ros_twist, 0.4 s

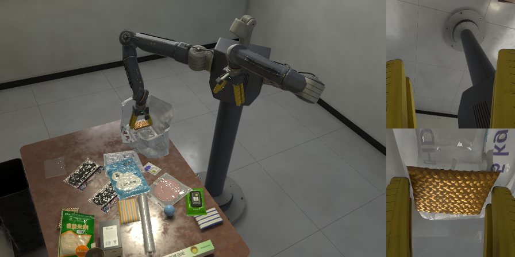R 193 -527 23, 0 0 -100, 63 -78 0, 100. L 365 -3 503, 0 0 -100, -45 -89 0, 110. Camera 1722 84 1456, -74 -13 -66, -25 96 9

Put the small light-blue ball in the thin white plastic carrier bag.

right_twist: {linear: {x: 0.000, y: 0.000, z: 0.000}, angular: {x: 0.00, y: 0.00, z: 0.00}}
right_gripper: {position: 0.110}
left_twist: {linear: {x: 0.000, y: 0.000, z: 0.000}, angular: {x: 0.00, y: 0.00, z: 0.00}}
left_gripper: {position: 0.110}
